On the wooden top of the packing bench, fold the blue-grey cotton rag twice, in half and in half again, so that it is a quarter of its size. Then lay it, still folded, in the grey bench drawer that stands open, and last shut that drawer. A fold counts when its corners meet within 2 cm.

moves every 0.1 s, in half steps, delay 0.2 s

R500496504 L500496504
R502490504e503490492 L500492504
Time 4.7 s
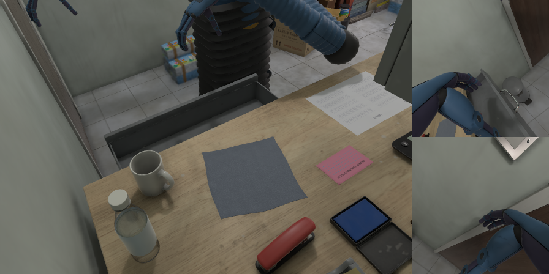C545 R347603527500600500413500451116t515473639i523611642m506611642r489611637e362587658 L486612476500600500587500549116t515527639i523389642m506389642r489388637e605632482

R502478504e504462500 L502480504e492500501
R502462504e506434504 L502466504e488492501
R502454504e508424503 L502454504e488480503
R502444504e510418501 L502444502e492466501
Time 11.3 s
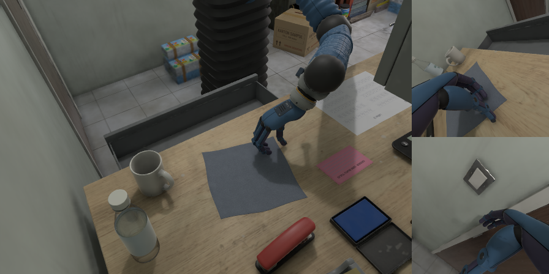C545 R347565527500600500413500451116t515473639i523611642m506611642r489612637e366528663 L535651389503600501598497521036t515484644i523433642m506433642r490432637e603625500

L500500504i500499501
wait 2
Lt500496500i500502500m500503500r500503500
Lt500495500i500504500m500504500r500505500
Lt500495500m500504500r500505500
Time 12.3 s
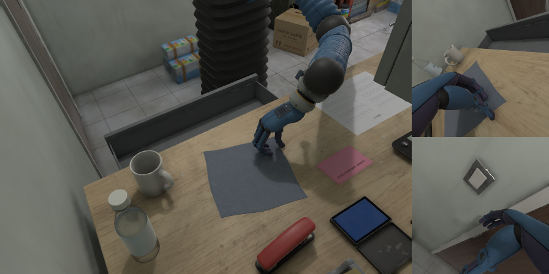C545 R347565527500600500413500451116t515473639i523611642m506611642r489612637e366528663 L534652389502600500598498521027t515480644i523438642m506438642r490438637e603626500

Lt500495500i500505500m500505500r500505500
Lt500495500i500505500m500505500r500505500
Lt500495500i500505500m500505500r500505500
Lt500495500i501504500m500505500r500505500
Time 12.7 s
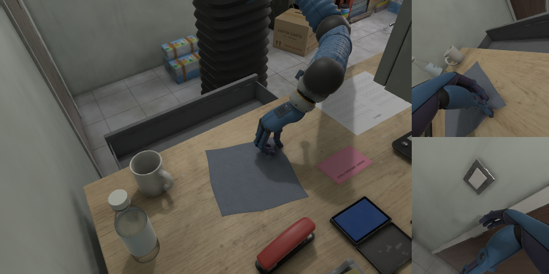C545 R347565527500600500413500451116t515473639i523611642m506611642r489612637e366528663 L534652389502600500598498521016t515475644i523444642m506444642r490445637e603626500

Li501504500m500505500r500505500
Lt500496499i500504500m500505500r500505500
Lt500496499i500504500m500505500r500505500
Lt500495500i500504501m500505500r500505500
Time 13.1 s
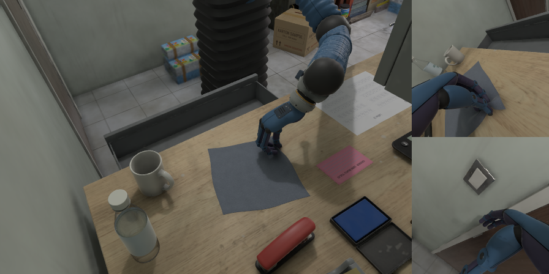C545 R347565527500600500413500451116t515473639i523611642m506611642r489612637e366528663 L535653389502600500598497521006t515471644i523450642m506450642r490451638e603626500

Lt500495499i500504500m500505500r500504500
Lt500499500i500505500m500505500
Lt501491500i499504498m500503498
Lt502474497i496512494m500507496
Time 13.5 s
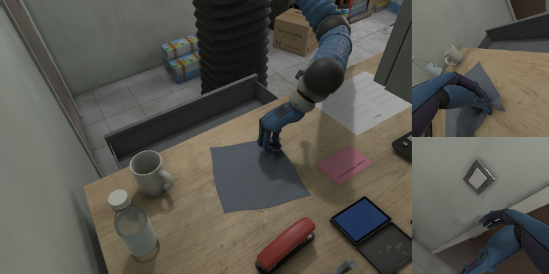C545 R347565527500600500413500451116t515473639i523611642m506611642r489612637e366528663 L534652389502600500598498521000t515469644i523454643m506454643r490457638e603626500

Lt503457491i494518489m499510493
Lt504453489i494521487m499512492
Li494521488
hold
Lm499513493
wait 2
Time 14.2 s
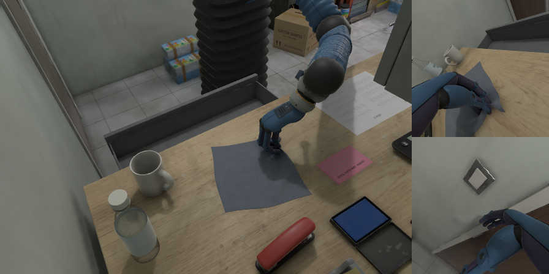C545 R347565527500600500413500451116t515473639i523611642m506611642r489612637e366528663 L535652389503600500598497521000t514468644i523455642m506455642r490458638e603626500

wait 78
L496482502
L488462503500502500500
L480446501
L476442502500502500500
L466444501500502502500
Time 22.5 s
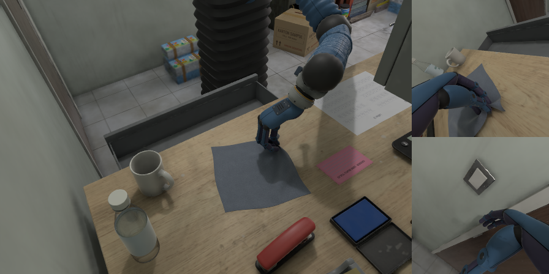C545 R347565527500600500413500451116t515473639i523611642m506611642r489612637e366528663 L533648389503600501598497520000t514467644i523455642m506455642r490458638e602625499

L454448499500504502500
L444460498
L442470496498502502500
L444486496
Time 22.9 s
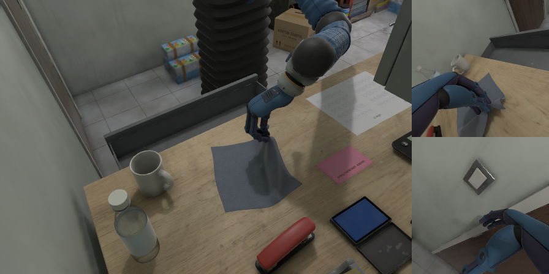C545 R347565527500600500413500451116t515473639i523611642m506611642r489611637e366528663 L524638388502600501598498518000t514467644i523455642m506455642r490458638e600620494

L446500498500502502500
L446516500
R502496504 L448522500498502502500
L456526499498502502500
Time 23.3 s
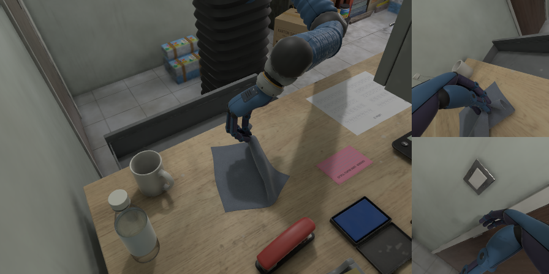C545 R347565527500600500413500451116t515473639i523611642m506611642r489612637e366528663 L512637387502600501599498517000t514467644i523455642m506455642r490458638e594618490

L466528499
L474528500500502502500
L480528501
L486528503498502502500
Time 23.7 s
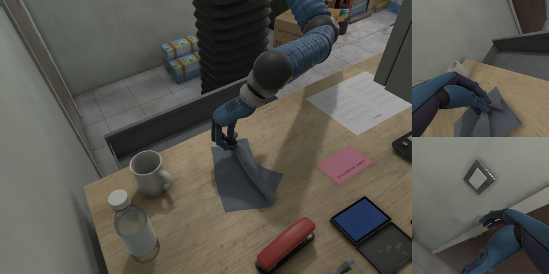C545 R347565527500600500413500451116t515473639i523611642m506611642r489612637e366528663 L503644386501600500599499516000t514467644i523455642m506455642r490458638e588619488

L490524503
L494510502498502500500
hold
L500494504
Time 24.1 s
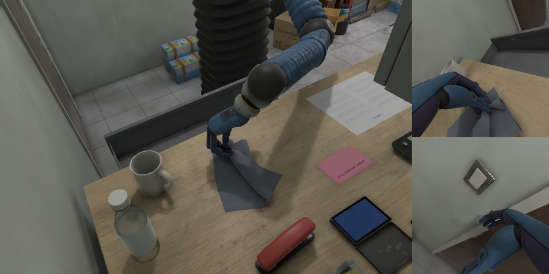C545 R347565527500600500413500451116t515473639i523611642m506611642r489612637e366528663 L500650386500600500599500514000t514467644i523455642m506455642r490458638e585622489

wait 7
Lt504456490
Lt503469495i496512492m500505495r500494500
Lt501495501i499494498m500491499r499484501
Lt501513501i500482500m500485499r500478501
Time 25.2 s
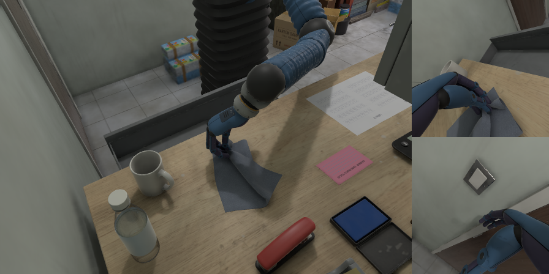C545 R347565527500600500413500451116t515473639i523611642m506611642r489612637e366528663 L500650386500600500599500514000t514467644i523455642m506454642r490458638e585622489

Lt501519500i500483500m500483500r500485499
Lt500519500i500486501r500491499
Lt500507499i500496500m500495500
Lt500501500r500498500
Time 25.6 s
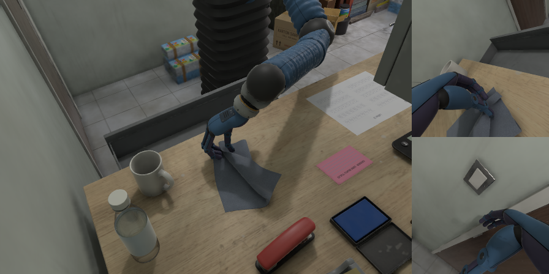C545 R347565527500600500413500451116t515473639i523611642m506611642r489612637e366528663 L500650386500600500599500514028t515480645i523437642m506437642r489437637e585622489

Lt500499500m500501500
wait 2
L500474502r500501500
L502452502t500494501i500503500m500501500
L510446497500496500500t500499500i500501500
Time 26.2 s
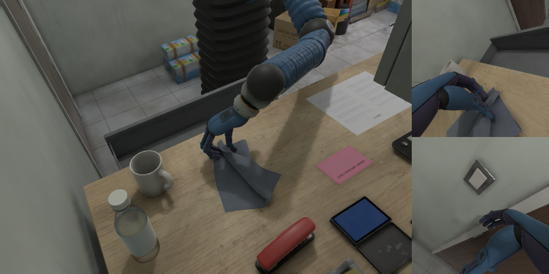C545 R347565527500600500413500451116t515473639i523611642m506611642r489612637e366528663 L500650386500600500599500514033t515482645i523435642m506435642r489434637e585622489

L518456493500488500500t500497500i500501500r500501500
L527472486502478500500t501490500i500505498m500503499
L537484479502470500500t500499500i500501500m500501500
L542490475500466498500t500504500i500499501
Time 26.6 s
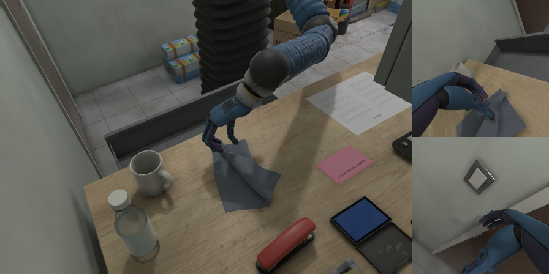C545 R347565527500600500413500451116t515473639i523611642m506611642r489612637e366528663 L502641385500600500598500520028t515479645i523436642m506436642r489436637e586619487

L544492475500464498500
L542494475500464498500
L542494475500464498500
L542494475500466498500
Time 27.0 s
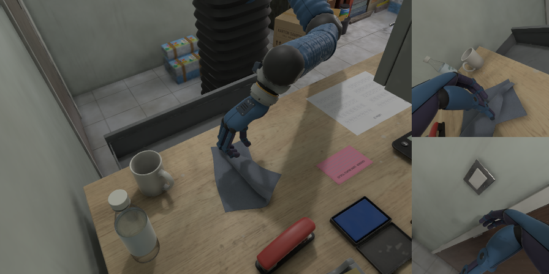C545 R347565527500600500413500451116t515473639i523611642m506611642r489612637e366528663 L511640379501600501590499544029t515480645i523437642m506437642r489436637e590618488

L544494475498466498500
L544496477498464498500
L542496477500464498500
L538498477500468498500
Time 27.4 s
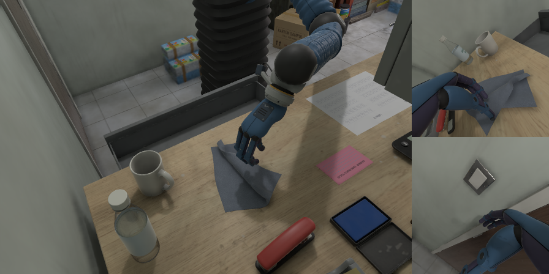C545 R347565527500600500413500451116t515473639i523611642m506611642r489612637e366528663 L520640373502600502576498565029t515481645i523437642m506437642r489436637e593618489

L535506481500472498500
L521518490
L510526497498494500500
L502518502
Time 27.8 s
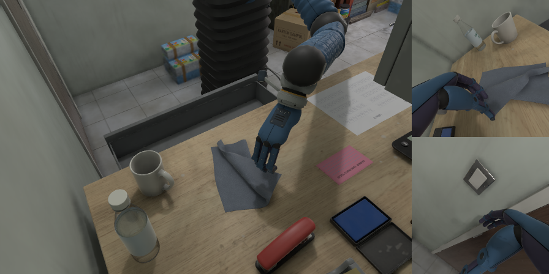C545 R347565527500600500413500451116t515473639i523611642m506611642r489611637e366528663 L528641368502600503559497581029t515481645i523437642m506437642r489436637e594618490

L500504504500500500500
hold
hold
L496510504500498500500
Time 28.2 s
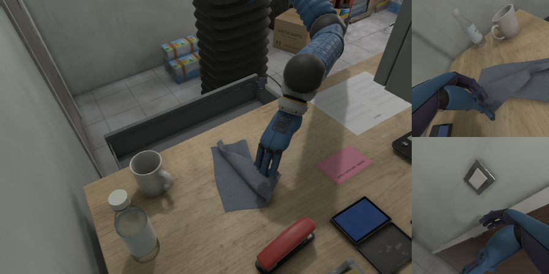C545 R347565527500600500413500451116t515473639i523611642m506611642r489612637e366528663 L528645367502600503558497581029t515481645i523437642m506437642r489436637e594620491

L492524503500496500500
L492526503
L496520502498498498500
L500516504
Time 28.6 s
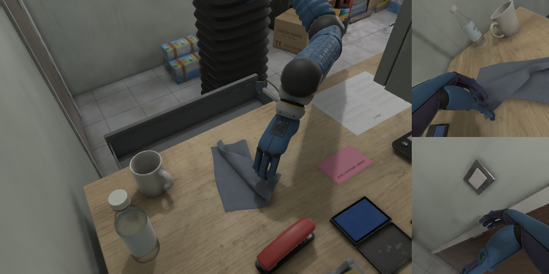C545 R347565527500600500413500451116t515473639i523611642m506611642r489612637e366528663 L527649367502600503557497582029t515481645i523437642m506437642r489436637e593621492

L500512504
L500504504
Lt500500499
Lt500499499
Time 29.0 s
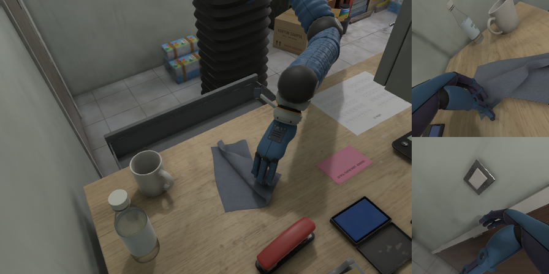C545 R347565527500600500413500451116t515473639i523611642m506611642r489611637e366528663 L526652367502600502556497583029t515481645i523437642m506437642r489436637e593623492

L502500502
Lt500499500i501501500m500501500r500501500
Lt500496500i500504500m500504500r500505500
Lt500495500i500504500
Lt500495500i500504500m500505500r500505500
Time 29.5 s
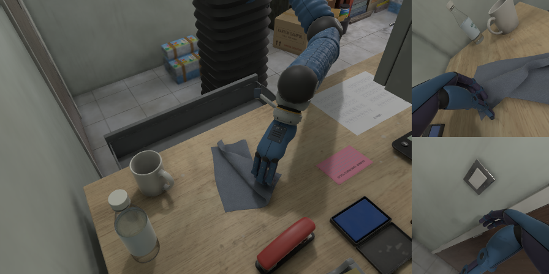C545 R347565527500600500413500451116t515473639i523611642m506611642r489612637e366528663 L526652367502600502556497583027t515479644i523438642m506437642r489436637e592623492

Lt500495499i500504500m500504500r500505500
Lt500495499i500504500m500505500r500505500
Lt500495499i500504500m500505500r500505500
Lt500495499i500504500m500505500r500505500
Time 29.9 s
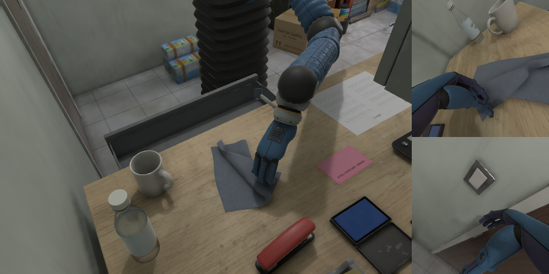C545 R347565527500600500413500451116t515473639i523611642m506611642r489611637e366528663 L526652367502600502556497583017t515474644i523443642m506443642r489443637e592623492

Lt500495499m500505500r500505500
Lt499495499i500504500m500505500r500505500
Lt499500500i500504501m500501500r500505500
Li500504500r500505500
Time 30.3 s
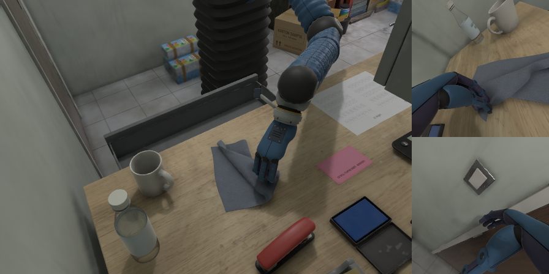C545 R347565527500600500413500451116t515473639i523611642m506611642r489611637e366528663 L526652367502600502556497583005t516467644i523448642m506447642r489449637e592623492

Li500505500r500505500
Li500506500r500504500
Lt500499500
Lt500499500r500499500
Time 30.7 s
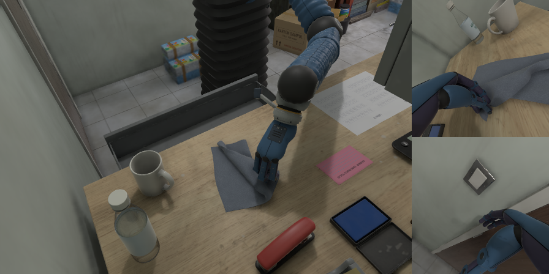C545 R347565527500600500413500451116t515473639i523611642m506611642r489612637e366528663 L526652367502600502556497583004t515468644i523452642m506447643r489456637e592623492

Lt501483499i497507496m500505498r500499500
Lt503467494i495514491m499510495
Lt504454489i494520487m499512493
Lt505456489i495522487m499510495r500501500
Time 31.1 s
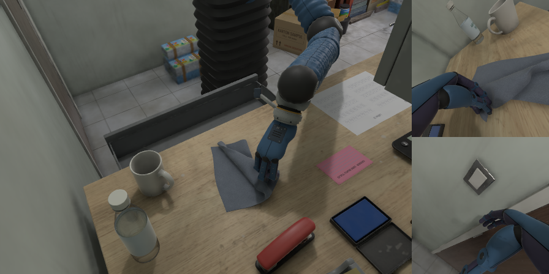C545 R347565527500600500413500451116t515473639i523611642m506611642r489612637e366528663 L526652367502600502556497583001t514468644i523455642m506448642r489457637e592623492

Lt506457489m500511495
Lt506457489i494523488
Lr500501500
Lm499513495
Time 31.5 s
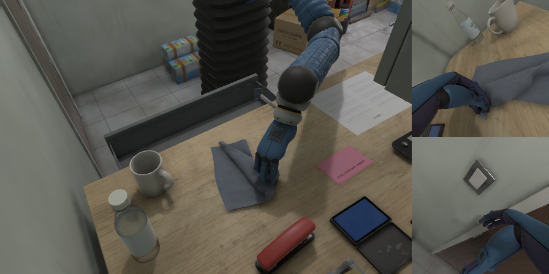C545 R347565527500600500413500451116t515473639i523611642m506611642r489612637e366528663 L527652367502600502556497583000t512463643i523455642m506450641r489458637e592623492

hold
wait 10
L496482500500508502500
L490464499500518502500
L486448495500522500500
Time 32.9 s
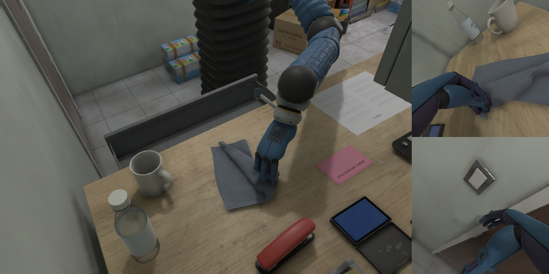C545 R347565527500600500413500451116t515473639i523611642m506611642r489612637e366528663 L526652367502600502557497582000t512463643i523455642m505450641r489458637e592623492

L481444493500524500500
L473448492498526502500
L467452488498526502500
L465462485500526502500i494522487
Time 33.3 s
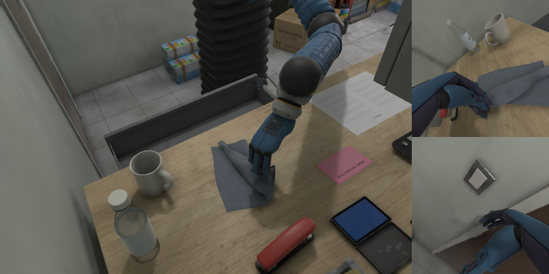C545 R347565527500600500413500451116t515473639i523611642m506611642r489612637e366528663 L523643365502600502570497572000t512462643i523456642m505450641r489458637e591618488

L464472479500526502500
L464490477498524502500
L466504476498524502500
L468514476500522500500
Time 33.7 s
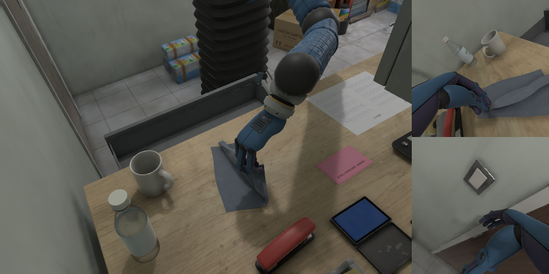C545 R347565527500600500413500451116t515473639i523611642m506611642r489611637e366528663 L515637361501600501582498557000t512462643i523456642m505450641r489458637e584610482

L470520476500522500500
L474522480498520502500
L479522484498518502500
L483522485498516500500
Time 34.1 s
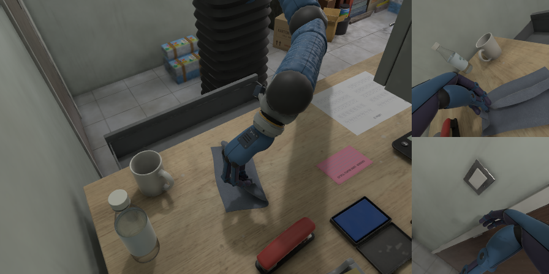C545 R347565527500600500413500451116t515473639i523611642m506611642r489612637e366528663 L508641355501600501591498542000t511462643i523456642m505450642r489458637e572606476

L485522487498516500500
L487522491498516500500
L489518493498514500500
L494508496498508500500t507458488
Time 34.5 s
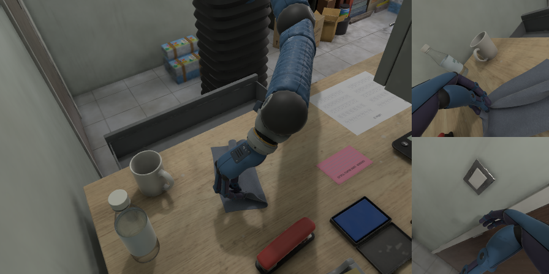C545 R347565527500600500413500451116t515473639i523611642m506611642r489612637e366528663 L504647351501600501595499531000t511462643i523456642m505450642r489458637e561602473

hold
hold
L502494506i493522488m500514494
hold
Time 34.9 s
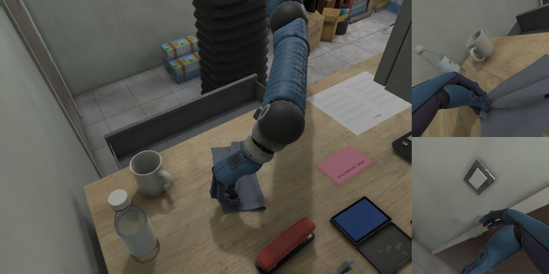C545 R347565527500600500413500451116t515473639i523611642m506611642r489612637e366528663 L503650349501600500597499526000t511462643i523457642m505450642r489458637e555599471

hold
Lt507457488m500515494
L503494508
hold
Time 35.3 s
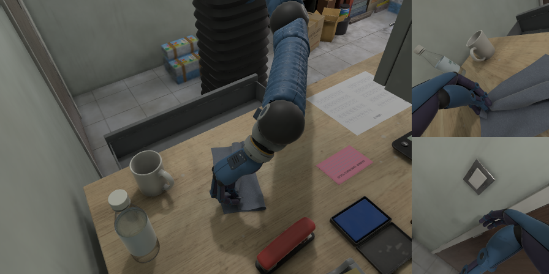C545 R347565527500600500413500451116t515473639i523611642m506611642r489611637e366528663 L503650349501600500597499526000t511462643i524458642m505450642r489458637e555599471

hold
Lt507457488
hold
hold
Lm499516493
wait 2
Lt507468494i495513492m500510495r500495501
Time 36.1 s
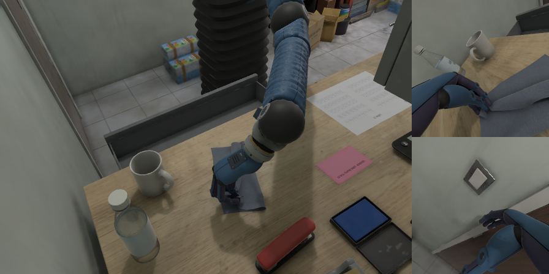C545 R347565527500600500413500451116t515473639i523611642m506611642r489612637e366528663 L503650350501600500597499526000t511462643i524458642m506449643r489458637e556600471

Lt505495501i499494498m501497498r500490500
Lt504518502i500480500m501486499r500478500
Lt504525501i500478500m501486499r500483500
Lt503527499i499478500m500488500r500489499
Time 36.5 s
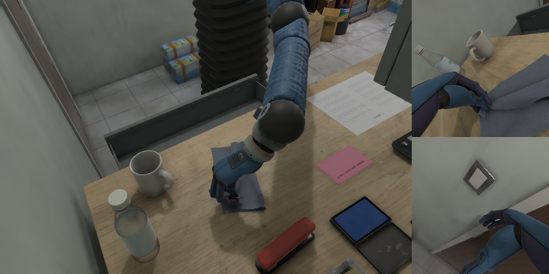C545 R347565527500600500413500451116t515473639i523611642m506611642r489612637e366528663 L503650350501600500597499526000t511460644i524453642m506445642r489451638e556600471

Lt501511499i499491500m500496500r500494500
Lt500502500i499498500
Lt499499500m500501501
Lr500499500
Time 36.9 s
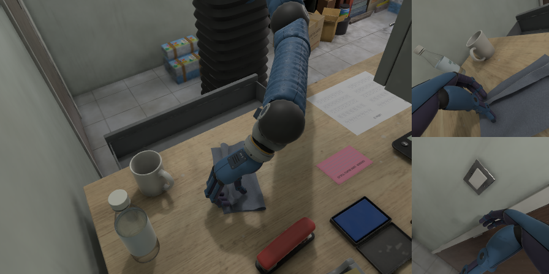C545 R347565527500600500413500451116t515473639i523611642m506611642r489611637e366528663 L503650350501600500597499526038t516485644i523431642m506432641r489434637e556600471

Li500501500
hold
hold
L502490506
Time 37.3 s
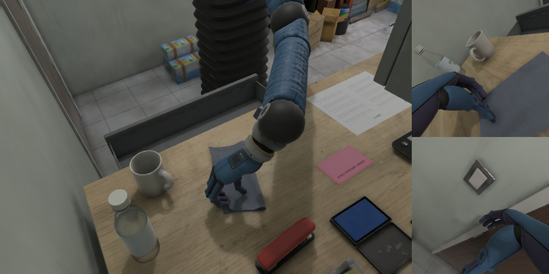C545 R347565527500600500413500451116t515473639i523611642m506611642r489612637e366528663 L503650350501600500597499526036t515484644i523433642m506433642r489433638e556600471

L502472506
L502452506
L501448512500494500500
L499458520500488500500
L500474528500478500500
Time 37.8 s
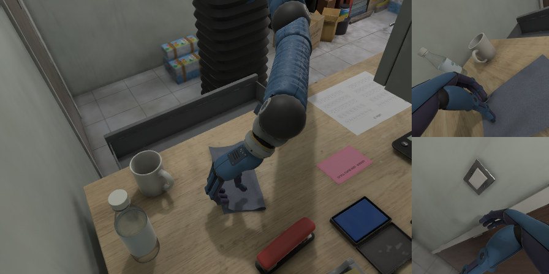C545 R347565527500600500413500451116t515473639i523611642m506611642r489612637e366528663 L503645350501600500597499526036t515484644i523433642m506433642r489433638e557599471

L502484532500468500500
L503490538502462502500
L501492540502462502500
L501496540500464500500e546528523
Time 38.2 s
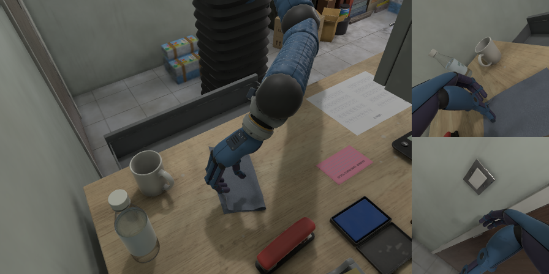C545 R347565527500600500413500451116t515473639i523611642m506611642r489611637e366528663 L503640354501600500591499541036t515484644i523433642m506433642r489433638e567605475

L499496540500464500500
R500496504 L501494540500462500500
L501496542502462500500
L501496540502462500500
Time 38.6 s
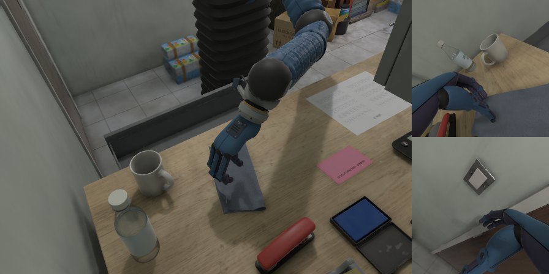C545 R347565527500600500413500451116t515473639i523611642m506611642r489611637e366528663 L503639362501600500577499564036t515484644i523433642m506433642r489433638e579611481

L499496540500464500500
L499494540500464500500
L501496540502462500500
L501494540502462498500
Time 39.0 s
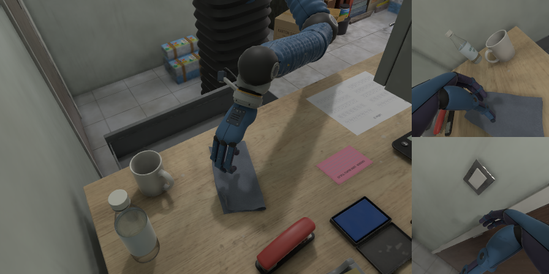C545 R347565527500600500413500451116t515473639i523611642m506611642r489612637e366528663 L503639370500600501556499583036t515484644i523433642m506433642r489433638e585617486

L499496540500464498500
L499496538500464498500
L501496538502462500500
L501494540502462500500
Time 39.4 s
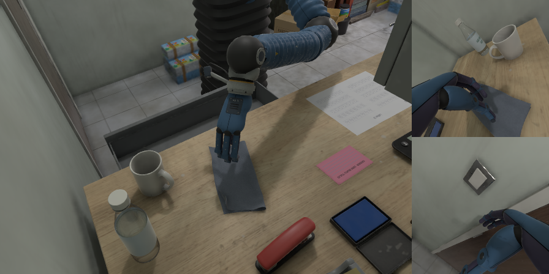C545 R347565527500600500413500451116t515473639i523611642m506611642r489612637e366528663 L503639378500600502531498595036t515484644i523433642m506433642r489433638e587622489

L501496540502464498500
L501496538500464498500
L499500534500466498500
L500512524502478500500
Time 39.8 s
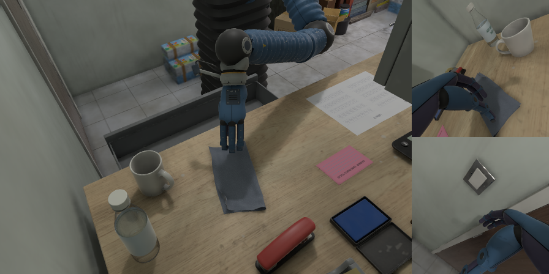C545 R347565527500600500413500451116t515473639i523611642m506611642r489612637e366528663 L503639386500600503504498600036t515484644i523433642m506433642r489433638e586627492

L501520514
L500516506500498498500
L500504504
L500496504500500500500
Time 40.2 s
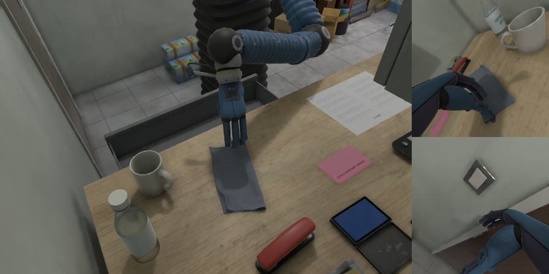C545 R347565527500600500413500451116t515473639i523611642m506611642r489611637e366528663 L503642391499600503487497599036t515484644i523433642m506433642r489433638e584630495

hold
L500498502
L500512498
L500528494500498500500
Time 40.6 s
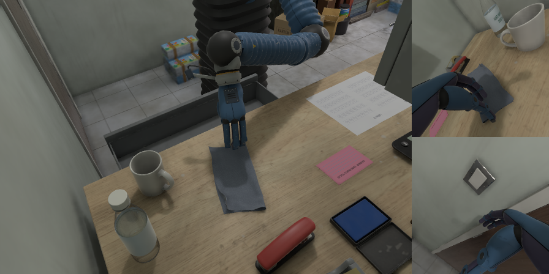C545 R347565527500600500413500451116t515473639i523611642m506611642r489612637e366528663 L503643391500600503486497599036t515484644i523433642m506433642r489433638e584631495

L498532496
L498526498500498502500
L500520500
L502516502500500500500
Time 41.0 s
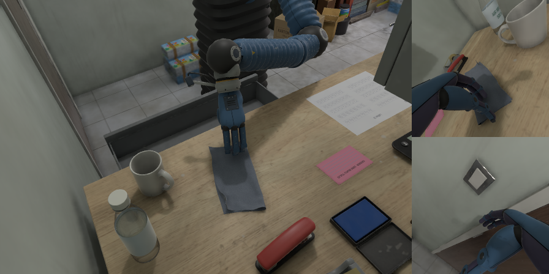C545 R347565527500600500413500451116t515473639i523611642m506611642r489612637e366528663 L502649390500600503486497599036t515484644i523433642m506433642r489433638e583632496

hold
L500502504
Lm500499500
hold
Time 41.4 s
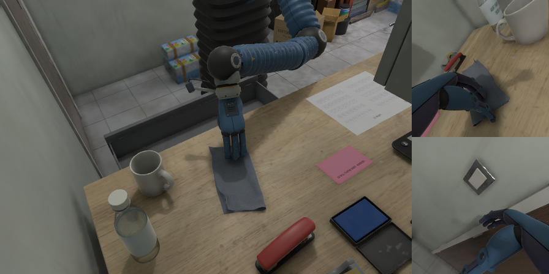C545 R347565527500600500413500451116t515473639i523611642m506611642r489612637e366528663 L502652389499600503485497599036t515484644i523434642m506434642r489433638e583634497

Lt500498500i500500501m500501500r500502500
Lt500495500i500503501m500504501r500505500
Lt500495500i500504501r500505500
Lt500495500i500504500m500505500r500505500
Lt500495500i500505500m500505500r500505500
